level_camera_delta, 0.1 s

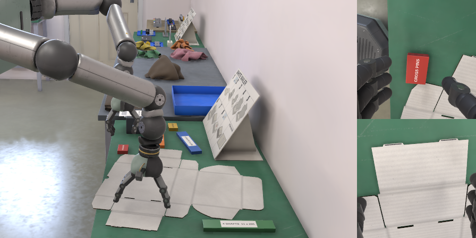R -79 695 1190, -10 99 1, -99 -10 13, 126, tips 0 -75 145, 23 74 147, 0 74 147, -23 74 147. L -192 674 1676, -1 100 0, 100 1 5, 64, tips 0 42 145, 23 -39 147, 0 -39 147, -23 -39 147. Base. Camera 758, 1 35 94, 100 -4 0

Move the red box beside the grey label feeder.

R500500500500500500500t500500500i500500500m500500500r500500500 L502535488500500500499t500500500i500500500m500500500r500500500 B500500500
